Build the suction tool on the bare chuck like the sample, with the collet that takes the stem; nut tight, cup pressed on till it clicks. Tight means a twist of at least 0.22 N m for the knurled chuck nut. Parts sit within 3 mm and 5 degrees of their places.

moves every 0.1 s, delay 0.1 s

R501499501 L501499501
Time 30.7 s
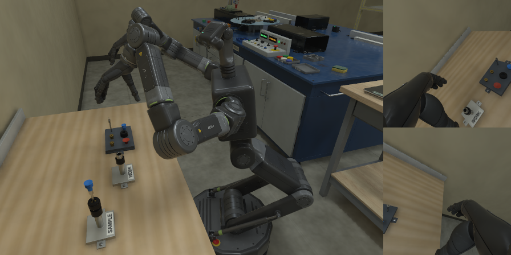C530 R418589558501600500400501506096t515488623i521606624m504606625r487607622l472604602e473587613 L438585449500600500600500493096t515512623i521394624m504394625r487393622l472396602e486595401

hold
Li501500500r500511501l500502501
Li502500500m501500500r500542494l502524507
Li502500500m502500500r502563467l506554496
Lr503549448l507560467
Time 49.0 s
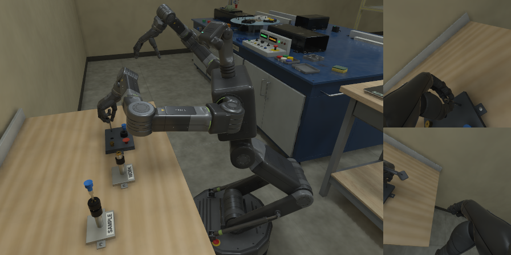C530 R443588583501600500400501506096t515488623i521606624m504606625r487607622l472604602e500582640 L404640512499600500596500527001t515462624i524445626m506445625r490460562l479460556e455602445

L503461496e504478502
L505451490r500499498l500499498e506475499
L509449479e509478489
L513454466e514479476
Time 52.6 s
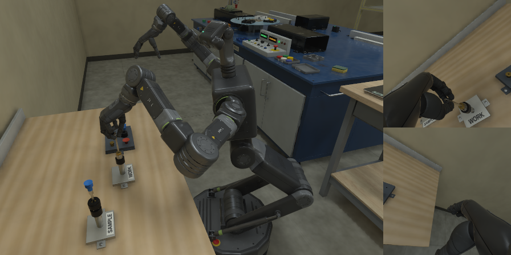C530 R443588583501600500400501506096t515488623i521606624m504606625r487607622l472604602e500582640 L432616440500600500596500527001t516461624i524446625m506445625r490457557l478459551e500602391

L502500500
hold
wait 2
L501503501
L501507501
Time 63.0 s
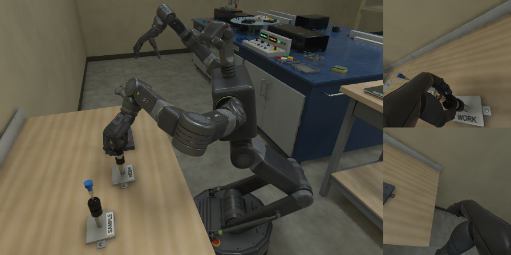C530 R443588583501600500400501506096t515488623i521606624m504606625r487607622l472604602e500582640 L432631440500600500570500572027t515475624i523433625m506432625r490457556l478458551e499587396

hold
L501499501
L501500501
L501503501e501498500
L501505500
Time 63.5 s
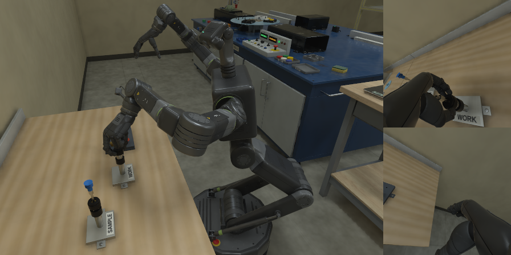C530 R443588583501600500400501506096t515488623i521606624m504606625r487607622l472604602e500582640 L432631440500600500569500572027t514474624i523433625m506432625r490457556l478458551e499588396

L501503500
L501501500
Lt502488497
hold
hold
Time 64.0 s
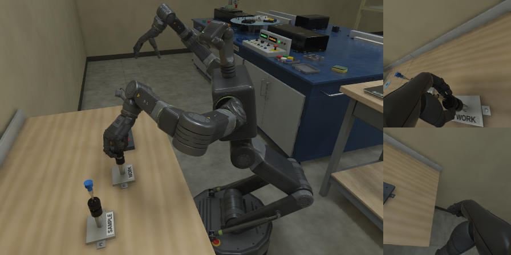C530 R443588583501600500400501506096t515488623i521606624m504606625r487607622l472604602e500582640 L432633440499600500569500572027t514475624i523433625m506432625r490457556l478458551e499587396

L501499500500503500500
L501498499500509500500
L502499499500527500500
L501499500500545500500
L501499500501555500500
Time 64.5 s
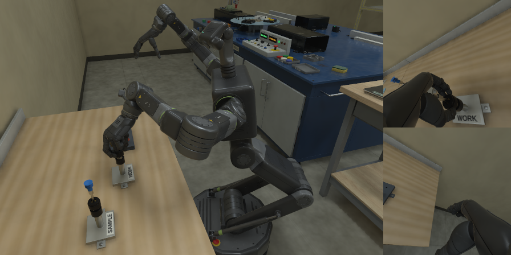C530 R443588583501600500400501506096t515488623i521606624m504606625r487607622l472604602e500582640 L432633440500600500581500559027t516475624i523433625m506432625r490457556l478458551e502591393

L501499500501557501500
L501499500500554501500
L501499500500552501500
L501499500500551501500e505505499
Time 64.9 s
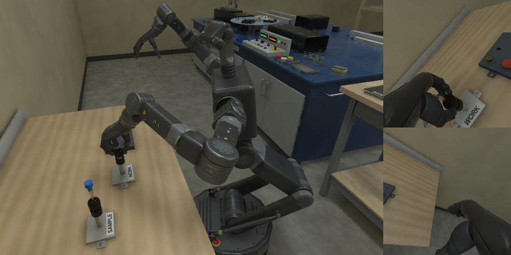C530 R443588582501600500400501506096t515488623i521606624m504606625r487607622l472604602e500582640 L432633440500600500599500486027t516475624i523433625m506432625r490457556l478458551e514604386

L501499500501551500500
L501498500501552500500
L501499501501555500500
L501499501500557500500t499488498i499508498m501506498
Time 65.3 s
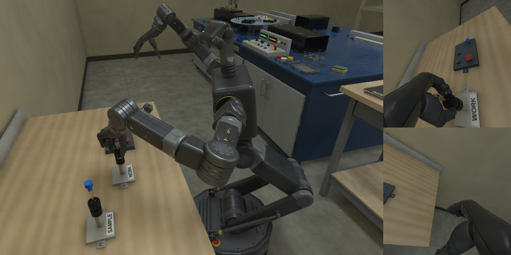C530 R443588583501600500400501506096t515488623i521606624m504606625r487607622l472604602e500582640 L432633440500600500565500424027t516474624i523432625m506432625r490457556l478458551e513604387

L501499501500559500500
L501499501500559500500e454485523
L501499501500559500500
L501499501500551500500t500493498i499505499m500504498
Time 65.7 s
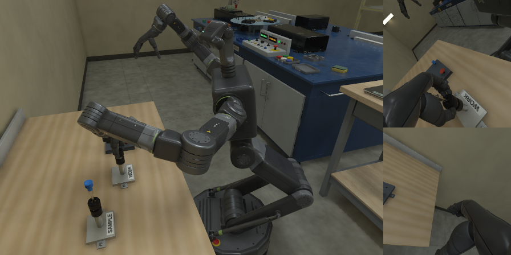C530 R443588582501600500400501506096t515488623i521606624m504606625r487607622l472604602e500582640 L432633440500600500500500400027t516474624i523433625m507432625r490457556l478458551e498598393

L501499501500528500500t500499500i500501500m500501500
Lt500501500i500499500m500499500
Lt500501500i500498500m500498500
Lt500501500i500498500m500497500
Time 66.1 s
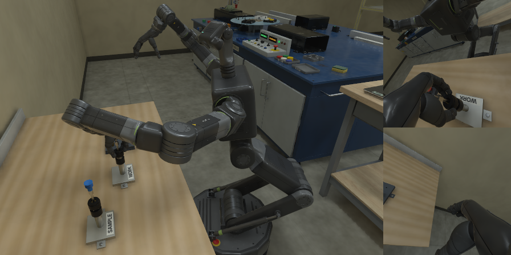C530 R443588583501600500400501506096t515488623i521606624m504606625r487607622l472604602e500582640 L432633440500600501447501415029t516476625i523432626m507432625r490457556l478458551e488597399

Lt500502500i500497500m500497500
Lt500504500i500495500m500496500r500502502l500501501
Lr500501504l501503503
L501499500500492500500t499502500r501503504l501502505e506497497
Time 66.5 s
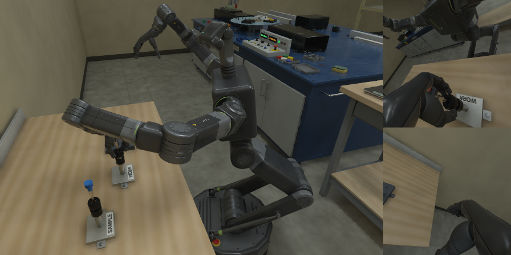C530 R443588583501600500400501506096t515488623i521606624m504606625r487607622l472604602e500582640 L432633440500600500447500415036t516479625i523428626m507428625r490458556l478459551e488597400

L501499500500471500500r500501506l501501503
L502498500500452500500r500500504l500500502
L502498500500443500500r500500504l500500502
L502498500501442500500e545514478
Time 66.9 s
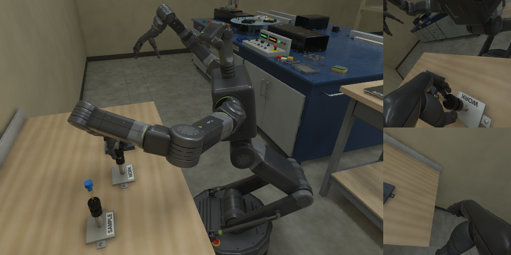C530 R443588583501600500400501506096t515488623i521606624m504606625r487607622l472604602e500582640 L431633440500600500470500405040t515481625i523426626m507426625r490460562l479461556e495598395

L501499501501442500500r500500502l501500502
L501499501501443501500
L501498502500445501500r500500501l500500502
L501497501500447501500
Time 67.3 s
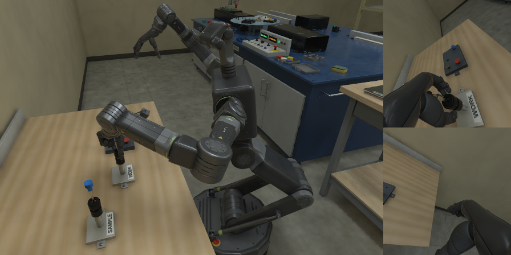C530 R443588582501600500400501506096t515488623i521606624m504606625r487607622l472604602e500582640 L432633440501600500549500413040t515481625i523426626m507426625r490460565l479461558e511604387

L501498501500447500500l500500501
L501498501501447500500e497491503
L500498502500446500500
L500498501500446500500
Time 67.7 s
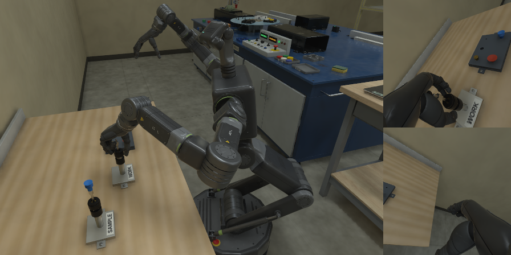C530 R443588582501600500400501506096t515488623i521606624m504606625r487607622l472604602e500582640 L432633440500600501598500480040t515481625i523426626m507426625r490460566l478461560e515605386

L500499501500444500500
L501499500500443500500e462465523
L501499501499443499500
L501499500499442499500t500497500i500502500m499501500e457466534
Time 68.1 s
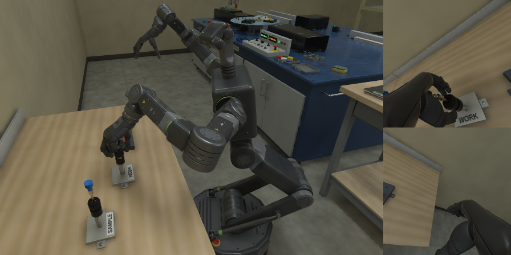C530 R443588582501600500400501506096t515488623i521606624m504606625r487607622l472604602e500582640 L432633440499600502584500554040t515481625i523426626m507426625r490460566l478461560e503594392

L501500501500442498500t500496499e460468537
L501499501500444499500t501492498i500504499m500503499r500500498l500500499e468468537
L502498501499460499500t500499500i500502500m500502500r499500500l501500500
L502498500499481499500t500497500i500502500m500501500r499500500
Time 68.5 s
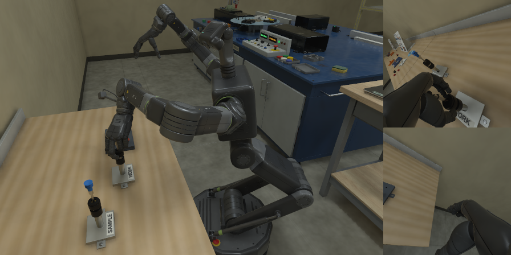C530 R443588583501600500400501506096t515488623i521606624m504606625r487607622l472604602e500582640 L432633440499600501520499598033t515476624i523428625m506428625r490460566l478461559e489581405

Lt501493499i500503500m500502500r500500498l500499498
L501499499t501490498i500505499m500504499l501500497
Lt501490498m500504499r500500497l501500497
Lt501489498i499504499m500503499r500500497l501499498
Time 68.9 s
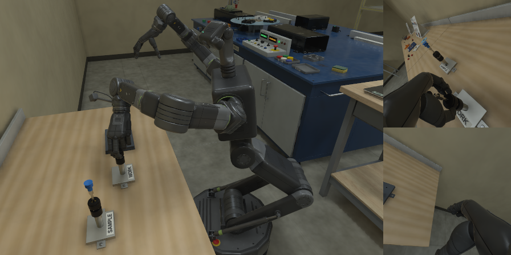C530 R443588583501600500400501506096t515488623i521606624m504606625r487607622l472604602e500582640 L432633440500600500503500600029t515475624i524431625m506430624r490460564l479461557e486579408

L501499499500502500500t501488497i499505499m500504499r500500497l500500498
L501499499500507500500i499506499r500500497l500500498
L501499499500523500500r500499497l500500498e514502488
L501499499500542501500t500488497r500499497l500499498
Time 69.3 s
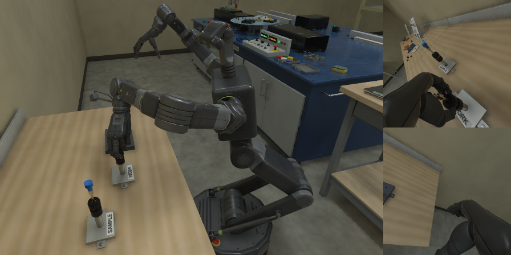C530 R443588583501600500400501507096t515488623i521606624m504606625r487607622l472604602e500582640 L432633440500600500507500600028t516474624i523431625m506431624r490460560l479461555e487579408

L501499499500554501500l500499498
L501499500500557500500r500499498l500499498
L500499500500558500500
L500499500500558501500
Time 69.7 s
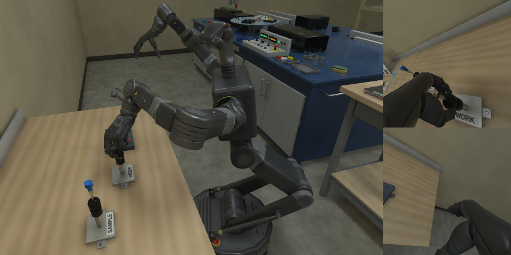C530 R443588583501600500400501506096t515488623i521606624m504606625r487607622l472604602e500582640 L432633440500600500567500574028t516474624i523431625m506431624r490459557l478459552e498586397

L501499500501556501500r500499499l500499499
L501499500501554501500
L500499500500554501500
L500499500500553501500
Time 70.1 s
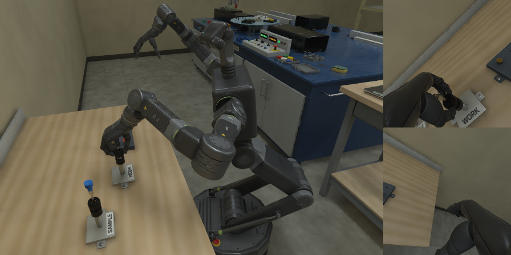C530 R443588582501600500400501506096t515488623i521606624m504606625r487607622l472604602e500582640 L432633440500600501600500504027t515474624i523431625m506431624r490458556l478458551e512601387

L500499501500553500500
L501499501500552500500
L501499501500552501500e485489506
L501499501500555501500
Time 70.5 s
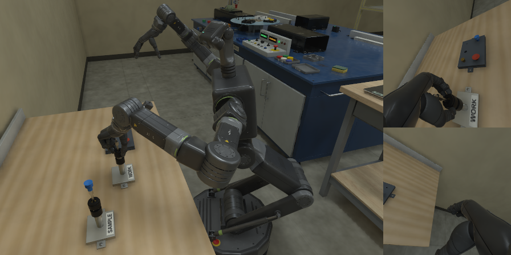C530 R443588582501600500400501506096t515488623i521606624m504606625r487607622l472604602e500582640 L432633440501600500576500435027t515474624i523431625m506431624r490458556l478458551e514605386

L501499501500556500500
L501499501500558500500
L501499502500557500500e458485522
L501499502500557500500
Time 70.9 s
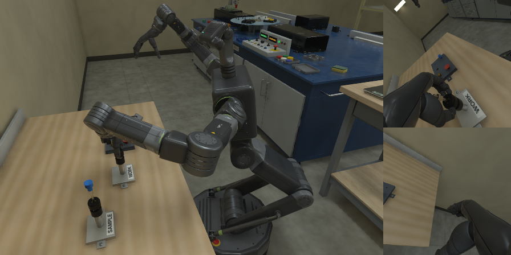C530 R443588582501600500400501507096t515488623i521606624m504606625r487607622l472604602e500582640 L432633440500600500508500400027t515474624i523431625m506431624r490458556l478458551e502599391

L502499502500548500500t500493498i500503499m500502499
L502499502500527500500t500499500i500501500m500501500
Lt500501500i500499500m500499500
Li500498500m500498500
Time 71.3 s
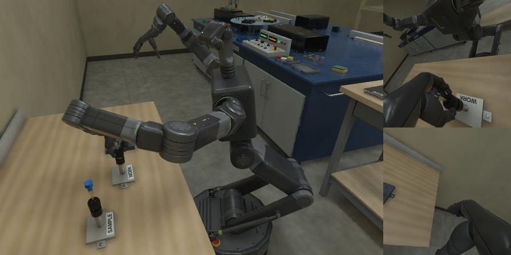C530 R443588582501600500400501506096t515488623i521606624m504606625r487607622l472604602e499582640 L432633440500600501447501415029t515475624i523432625m506432624r490458556l478458551e488596400

Lt500501500i500497500m500497500
L501499500t500501500i500496500m500496500
Lt500502500m500498500
L501499500500499500500m500499500
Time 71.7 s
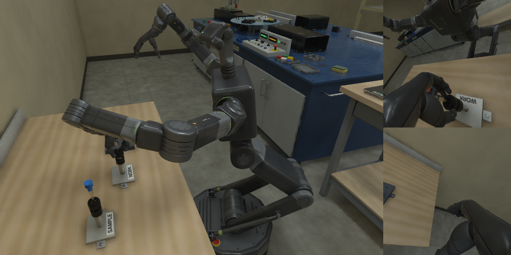C530 R443588582501600500400501506096t515488623i521606624m504606625r487607622l472604602e500582640 L432633440500600501447501415033t515478624i523429625m506429624r490458556l478458551e488595400

L501499500500482500500i500499500r500501502l500501501e515500491
L501499500500460500500t500501500m500499501r500501504l500502504
L502498500500446500500t500502500l501503504
L502498500500442500500r500501506l501501505e545513476
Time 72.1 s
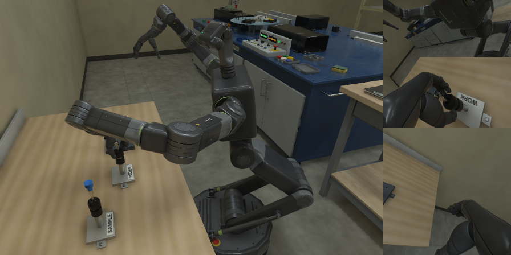C530 R443588583501600500400501506096t515488623i521606624m504606625r487607622l472604602e500582640 L432633440500600500470500405037t515479624i523426625m506427625r490459558l478459552e493596396

L501498500500443501500m500499500
L501498501500444501500r500501504l500500503
L501499502501445501500
L500498502501446501500r500500502l500500502
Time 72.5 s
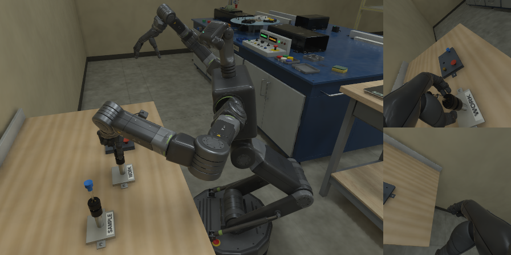C530 R443588582501600500400501506096t515488623i521606624m504606625r487607622l472604602e500582640 L432633439501600500539499408039t515481624i523426625m506426625r490460563l478461557e510602388

L500498501500447501500
L500498501500447500500
L501499501500448500500e494486504
L501498501500447500500
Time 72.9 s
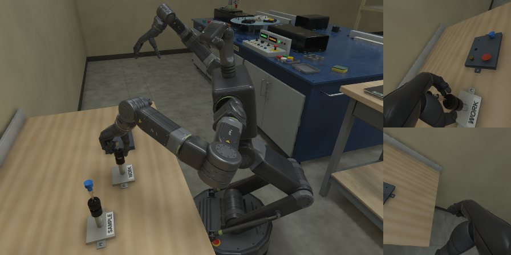C530 R443588582501600500400501506096t515488623i521606624m504606625r487607622l472604602e500582640 L432633440500600500592500460040t515481624i523426625m506426625r490460566l478461559e515605386

L501497501500445500500
L500499501500443500500
L500499501499443500500e461462525
L500499500499442499500
